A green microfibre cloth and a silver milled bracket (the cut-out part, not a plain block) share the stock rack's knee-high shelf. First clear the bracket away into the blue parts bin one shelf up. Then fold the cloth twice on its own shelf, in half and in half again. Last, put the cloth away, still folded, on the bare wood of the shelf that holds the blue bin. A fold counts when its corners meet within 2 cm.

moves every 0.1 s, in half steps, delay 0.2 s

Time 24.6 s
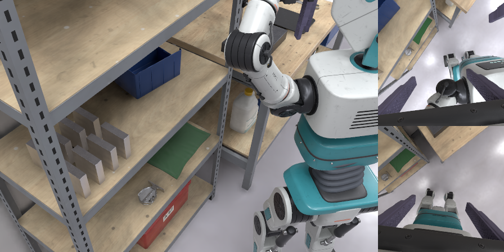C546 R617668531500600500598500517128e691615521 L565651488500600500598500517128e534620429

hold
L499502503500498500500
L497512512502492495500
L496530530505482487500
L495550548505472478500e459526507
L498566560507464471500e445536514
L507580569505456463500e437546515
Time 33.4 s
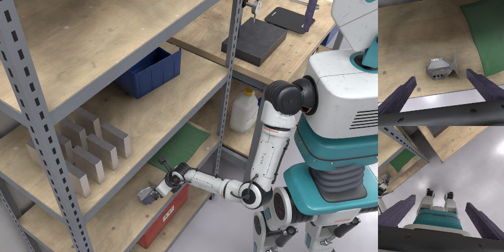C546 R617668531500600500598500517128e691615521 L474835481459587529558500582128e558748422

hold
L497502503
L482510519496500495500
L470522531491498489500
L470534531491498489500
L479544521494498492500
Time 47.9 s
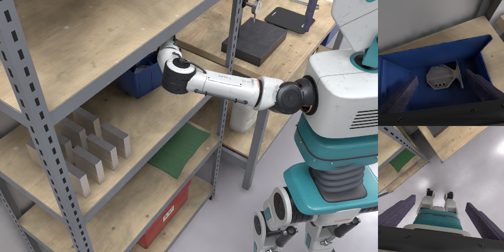C546 R617668531500600500598500517128e691615521 L463726560463584540575501566118e496669458

L512442468529512520500
L525448454526514519497e525632434
L541460435523516516500e542628433
L552474420516518515500
L558488415508518512485
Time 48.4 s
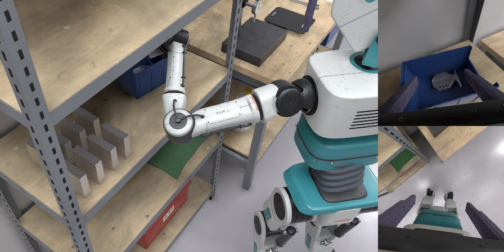C546 R617668531500600500598500517128e691615521 L469711549457563564583499556117e501702438

L563502415503518507473
L565510416502518504500
L567516415501520502487
L564522414502520499500
L563530415500520496487
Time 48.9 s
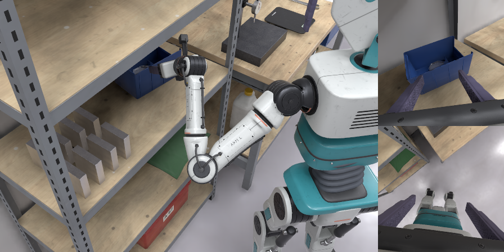C546 R617668531500600500598500517128e691615521 L486711526465556575591502542075e520726424

L562536417501522493500
L562542417500522491486
L562546417500522491500
L560552425498522490490
L557556437496520491500
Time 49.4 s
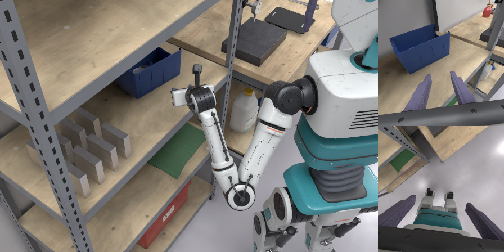C546 R617668531500600500598500517128e691615521 L503720504482556581597496524048e549739413

L548554454495516494500
L532544474494512496500
L519530489493506499500
L507514497495502498500
hold
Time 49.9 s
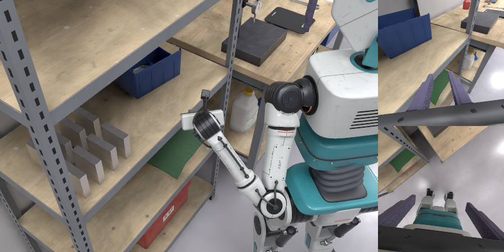C546 R617668531500600500598500517128e691615521 L514733494495559580599493512038e567741410

hold
R500502500 L500502500500500500500
R500508500e500508500 L500508500e501506497
R500516500e500518500 L500516500e501516497
R500526500e500526500 L500524500e499526498
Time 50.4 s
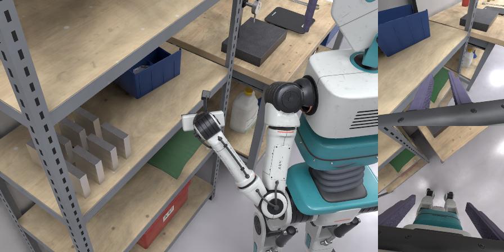C546 R617669531500600500598500517128e691616521 L514734494495560580599492512038e567742410

R500534500e499534498 L500532500e500534500
R500540500e500540500 L500542500e501540502
R500546500e501542502 L500548500e505544502
R500552500e502544504 L500552500e508544503
R500546500e501542502 L500546500e503542501
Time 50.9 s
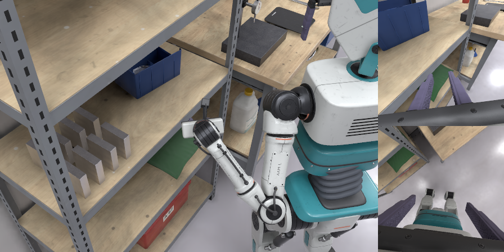C546 R617679531500600500598500517128e691625521 L514744494495560580599492512038e567751410

R500542500e500542500 L500542500e502540499
R500542500e500542500 L500542500e500540500
R500540500e500542500 L500540500e497540499
R500540500e500542500 L500538500e497540499
R500542500e500540500 L500542500e500542500
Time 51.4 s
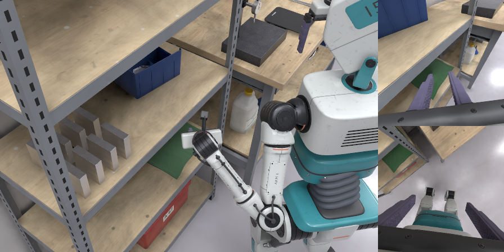C546 R617691531500600500598500517128e691637522 L514756494495560580599492512038e568763410

R500540500e500540500 L500540500e500542500
R500538500e500540500 L500538500e497540499
R500540500e500540500 L500540500e500540500
R500542500e500540500 L500542500e500540500
R500540500e500540500 L500540500e500540500
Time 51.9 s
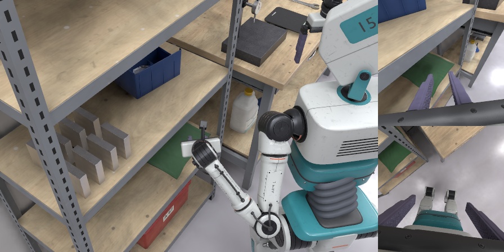C546 R617702531500600500598500517128e691648522 L514767494495560580599492512038e568774410

R500540500e500540500 L500540500e500540500
R500538500e500540500 L500538500e500540500
R500538500e500540500 L500538500e497540499
R500540500e500540500 L500540500e499540498
R500542500e500540500 L500540500e500540500
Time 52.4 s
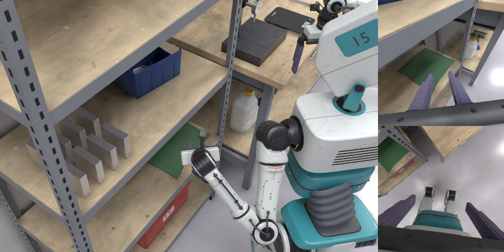C546 R617713531500600500598500517128e691659522 L514778494495560580599492512038e568785410

R500540500e500540500 L500540500e500540500
R500538500e500540500 L500540500e500540500
R500540500e500540500 L500540500e500540500
R500540500e500540500 L500540500e500540500
R500538500e500540500 L500538500e499540498
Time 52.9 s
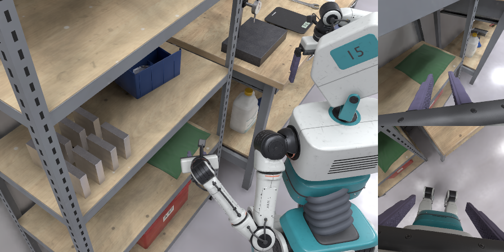C546 R617724531500600500598500517128e691670522 L514789494495560580599492512038e568796410

R500538500e500540500 L499540498e499540498
R500540500e500540500 L499540498e499540498
R500536500e499540498 L500536500e496540500
R500528500e498538495 L500528500e489538496
R500520500e498526496 L500518500e492526497
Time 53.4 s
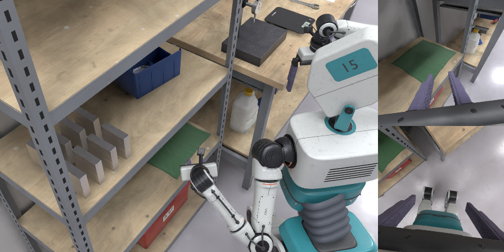C546 R617735531500600500598500517128e691681521 L514800494495560580599492512038e568807410

R500510500e500512500 L500510500e497512499
hold
hold
hold
L491512519500498500500
L482524543498496501500
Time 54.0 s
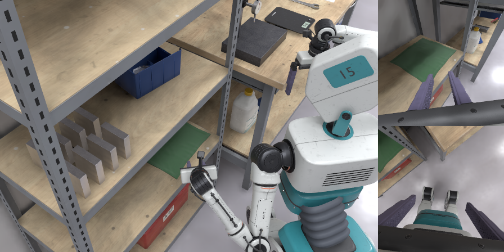C546 R617737531500600500598500517128e691684521 L514802494495560580599492512038e566810410

L475534562497492503500
L470540575497490503500
L467542583497490503500
L467540587497490503500e460522553
L468536589496490502500e458522558
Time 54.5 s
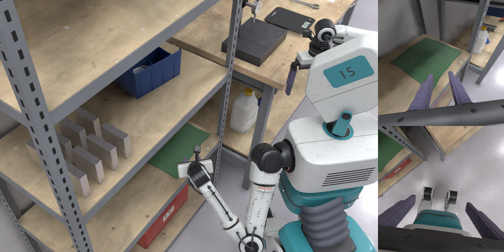C546 R617737531500600500598500517128e691684521 L508810508490561578598494517038e559814418

L468534589496490502500e457518561
L466532590497490503500e461516564
L467530592497490503500e464514567
L467530592498490501500e467512572
L467528592498490501500
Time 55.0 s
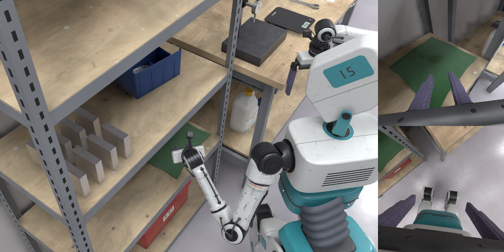C546 R617737531500600500598500517128e691684521 L499820533482564575597496526038e548819434

L469526593498490501500
L469526593499492503500
L468524594499492503500
L468522595498490501500
L470522595498490501500
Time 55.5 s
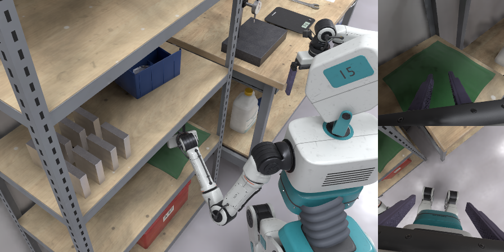C546 R617737531500600500598500517128e691684521 L490828558476565572594498533038e540820455

L470522595498490501500e496488589
L470520595500490500500
L471518596501490502500
L471518596499490503500
L473518596501490502500
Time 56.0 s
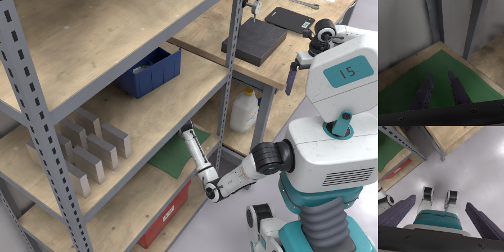C546 R617737531500600500598500517128e691684521 L482834584470566569591498542038e537816479

L476516588501492502500
L479514580501492502500
L486508561501492502500
L492506541
L496504520
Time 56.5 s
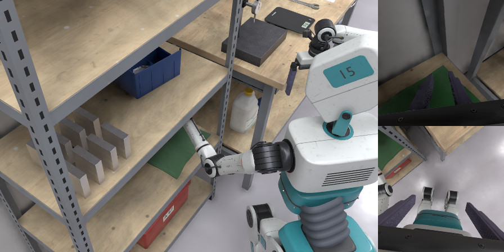C546 R617737531500600500598500517128e691684521 L475838607463566566587500549038e537805500

L499500507
hold
hold
L494512516503498501500
L489524534504496505500
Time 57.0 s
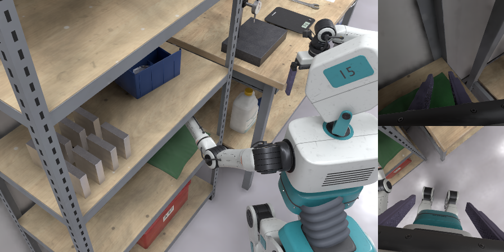C546 R617737531500600500598500517128e691684521 L474838611462566565587500550038e537803502

L488530541505498506500
L489530538505498506500
L492528526
L497526512
L496524502
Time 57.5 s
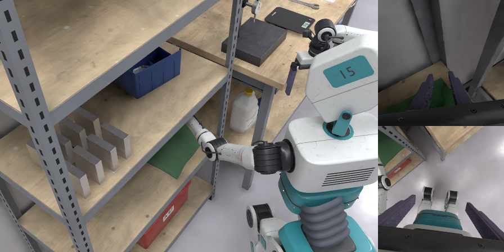C546 R617737531500600500598500517128e691684521 L471845619458562567586502552038e537795511

L497520499500500500485
L494512496501500502500
L490504493499500503471
L487504491497500503500
L487504491497500503468
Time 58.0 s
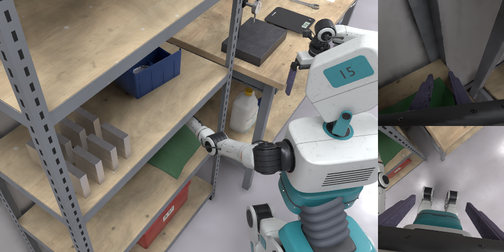C546 R617737531500600500598500517128e691684521 L470849620458561567586503552038e537793512

L488504492
L490504492
hold
L498500496
L494480492500496496500
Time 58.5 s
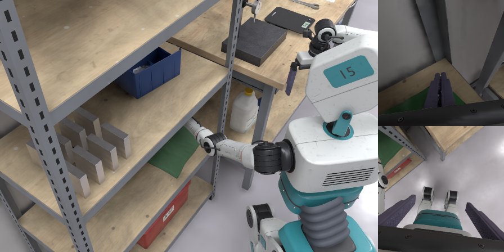C546 R617737531500600500598500517128e691684521 L467849618456561566585505552003e535794511

L490454483503490492500
L482428471507486490500
L475420459510482489500
L465420446510478489500
L458424436510474489500
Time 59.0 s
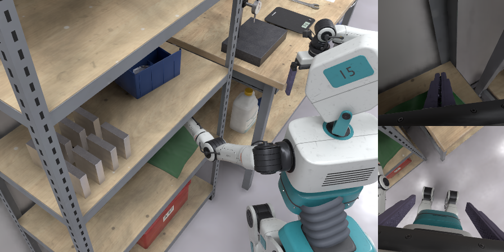C546 R617737531500600500598500517128e691684521 L464838613454561565581499558003e535799505

L455430428512472488500
L453436425512472488500
L450444419513472490500
L449452416513472490500
L445466411513472490500
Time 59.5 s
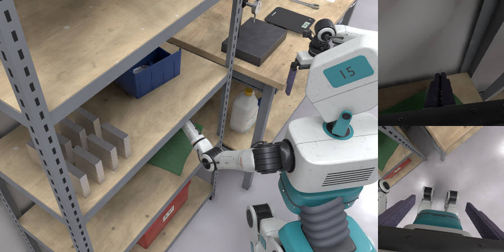C546 R617737531500600500598500517128e691684521 L453819594446560559564484575003e533804497

L444478409515472489500
L449500416518472487500
L456522428520474487500
L466546445522476486500
L477562458526478484500
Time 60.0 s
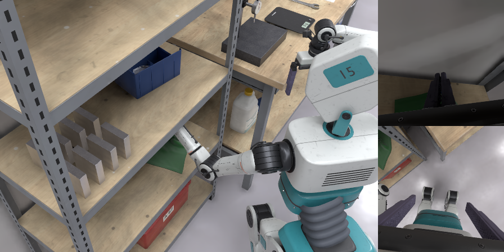C546 R617737531500600500598500517128e691684521 L439814570438558554541466584003e533809489

L481566467526482484500
L482560471522484486500
L488546477517486490500
L493532485512490492500
L496516491
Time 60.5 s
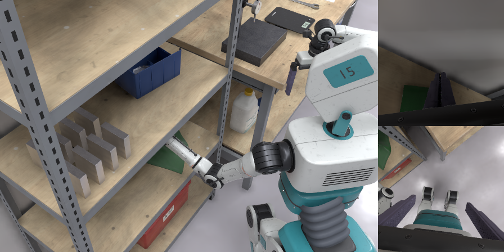C546 R617737531500600500598500517128e691684521 L433830560437554555520443580003e539814485

hold
hold
hold
L494512487505496498500
L487524475509492496500
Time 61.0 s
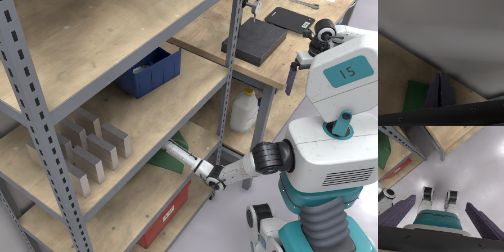C546 R617737531500600500598500517128e691684521 L433833558436554555517440578003e539815485

L484530470511492495500
L483528468509492496500
L485530467509492496500
L483528468509492496500
L485526472509492496500
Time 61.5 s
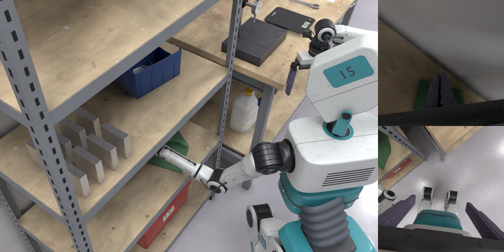C546 R617737531500600500598500517128e691684521 L429840551434551555509433574003e540816481

L488520477507494497521
L493508490
L497494499
L500482489
L500476471
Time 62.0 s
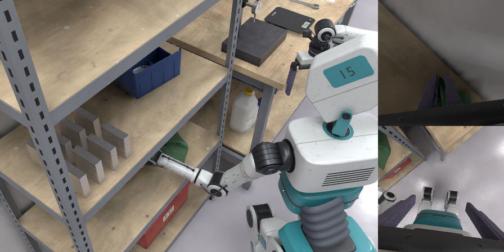C546 R617737531500600500598500517128e691684521 L426843546433550555505429570024e540817479

L504472465498502501500e503508483
L509470472493506503500
L521478488485512505500
L530486508478516505504
L536490517475520507500
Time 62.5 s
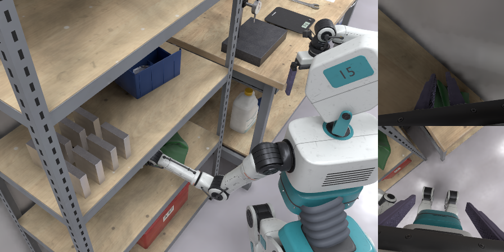C546 R617737531500600500598500517128e691684521 L429836540435552555509434574024e540819474

L540490521473522508506
L542490521473522508500
L542490521473522508500
L542490521473522508500
L542488521473522508503
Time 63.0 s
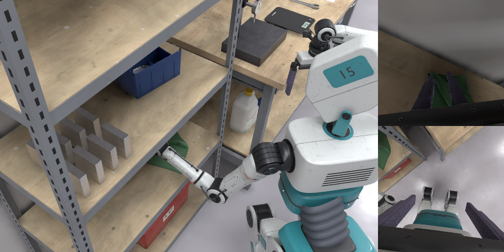C546 R617737531500600500598500517128e691684521 L440834545441561553529455585030e539819471

L542488521474522505500
L542490521474522505500
L546490523473522508500
L553492529473522508503
L566496538476520506500
